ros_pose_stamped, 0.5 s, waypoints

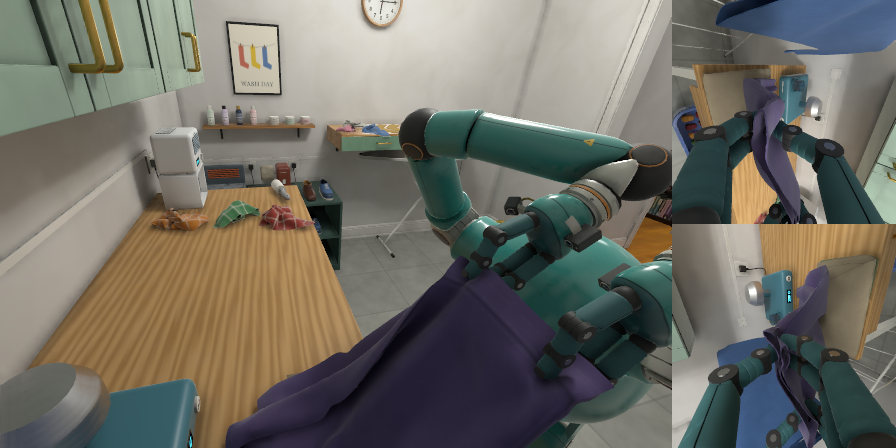R 383 60 1207, 82 -18 -54, -53 12 -84, 0, tips 0 -11 146, 12 4 147, -12 3 146. L 415 176 1186, 80 -20 -56, 54 -14 83, 0, tips 0 -6 141, 12 -22 146, -12 -21 145. Base. Camera 697 259 1433, -42 -79 -44, -89 45 3
right_pose: {position: {x: 0.3828, y: 0.0596, z: 1.2065}, orientation: {x: -0.550, y: 0.685, z: -0.372, w: 0.300}}
right_gripper: {position: 0.0000}
right_thumb: {thumb_x: 0.0000, thumb_y: -0.0111, thumb_z: 0.1455}
right_index: {index_x: 0.0115, index_y: 0.0035, index_z: 0.1467}
right_middle: {middle_x: -0.0115, middle_y: 0.0035, middle_z: 0.1460}
left_pose: {position: {x: 0.4155, y: 0.1756, z: 1.1859}, orientation: {x: 0.698, y: 0.541, z: 0.289, w: 0.370}}
left_gripper: {position: 0.0000}
left_thumb: {thumb_x: 0.0000, thumb_y: -0.0060, thumb_z: 0.1411}
left_index: {index_x: 0.0115, index_y: -0.0219, index_z: 0.1458}
left_middle: {middle_x: -0.0115, middle_y: -0.0215, middle_z: 0.1455}
base: {forward: 0.0000, left: 0.0000, turn_left: 0.000}

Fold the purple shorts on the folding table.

right_pose: {position: {x: 0.3830, y: 0.0596, z: 1.2066}, orientation: {x: -0.546, y: 0.684, z: -0.377, w: 0.302}}
right_thumb: {thumb_x: 0.0000, thumb_y: 0.0172, thumb_z: 0.1288}
right_index: {index_x: 0.0115, index_y: -0.0185, index_z: 0.1346}
right_middle: {middle_x: -0.0115, middle_y: -0.0166, middle_z: 0.1342}
left_pose: {position: {x: 0.4159, y: 0.1756, z: 1.1858}, orientation: {x: 0.698, y: 0.541, z: 0.290, w: 0.370}}
left_thumb: {thumb_x: 0.0000, thumb_y: -0.0239, thumb_z: 0.1283}
left_index: {index_x: 0.0115, index_y: -0.0018, index_z: 0.1387}
left_middle: {middle_x: -0.0115, middle_y: -0.0036, middle_z: 0.1391}
base: {forward: -0.0311, left: 0.0071, turn_left: 0.000}
